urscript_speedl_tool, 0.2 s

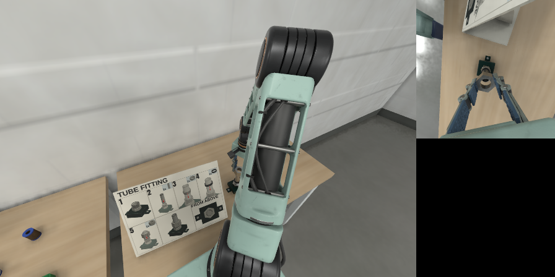R 157 632 480, 0 100 0, -80 0 60, 40. Base. Camera 788, 0 66 75, 100 0 0

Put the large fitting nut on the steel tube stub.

speedl(in_tool([-0.002, 0.001, 0.010, 0.00, 0.00, 0.00]), a=5)
rq_move(191)
set_base([0.000, 0.000, 0.00])
